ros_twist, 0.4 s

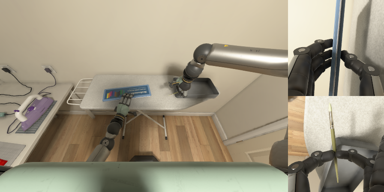R 559 -239 981, 21 -1 -98, 91 35 20, 0, tips 0 -12 129, 23 90 139, 0 7 131, -23 82 142. L 537 100 956, 95 -29 5, 5 -1 -100, 9, tips 0 16 144, 23 -12 146, 0 -11 146, -23 -10 146. Base. Head 0 52. Camera 129 -1 1486, 61 0 -79, 0 -100 0

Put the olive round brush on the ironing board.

right_twist: {linear: {x: 0.000, y: 0.000, z: 0.000}, angular: {x: 0.00, y: 0.00, z: 0.00}}
right_gripper: {position: 0.000}
right_thumb: {thumb_x: 0.000, thumb_y: 0.000, thumb_z: 0.000}
right_index: {index_x: 0.000, index_y: 0.000, index_z: 0.000}
right_middle: {middle_x: 0.000, middle_y: 0.000, middle_z: 0.000}
right_ring: {ring_x: 0.000, ring_y: 0.000, ring_z: 0.000}
left_twist: {linear: {x: -0.093, y: -0.132, z: -0.039}, angular: {x: -0.01, y: 0.01, z: -0.41}}
left_gripper: {position: 0.000}
left_thumb: {thumb_x: 0.000, thumb_y: 0.000, thumb_z: 0.000}
left_index: {index_x: 0.000, index_y: 0.000, index_z: 0.000}
left_middle: {middle_x: 0.000, middle_y: 0.000, middle_z: 0.000}
left_ring: {ring_x: 0.000, ring_y: 0.000, ring_z: 0.000}
cmd_vel: {linear: {x: 0.000, y: 0.000}, angular: {z: 0.000}}
head: {pan: 0.00, tilt: 0.00}
